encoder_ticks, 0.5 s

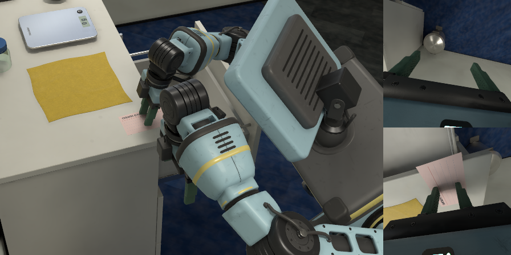R joints 17 69 32 130 75 -101 29, 389 -455 834, 24 -1 -97, 3 100 0, 35. L joints 148 2 -75 75 -70 110 -100, 465 -41 1069, 0 0 -100, 0 100 0, 110. Torso joints 291. Camera 813 730 2064, -30 -64 -71, -93 37 6
2241,2836,2413,3527,2904,902,2381,35,3726,2071,1190,2906,1249,3295,910,110,291

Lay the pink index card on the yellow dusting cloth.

2226,2826,2427,3532,2913,876,2370,35,3727,2070,1190,2904,1249,3296,910,110,291
